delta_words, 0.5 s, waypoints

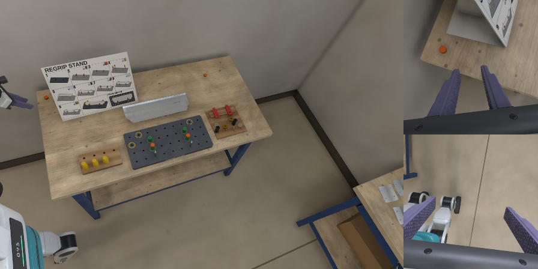R -127 1034 -101, 0 100 0, 37 0 -93, 128. L -700 1213 780, 33 87 35, 73 -1 -68, 39. Base. Camera 1328, 13 87 48, 99 -15 0

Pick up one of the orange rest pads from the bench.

R right 0 tipaway 0 L left 17 down 41 away 104 tipaway 5 ccw 3 tipright 4 open 5
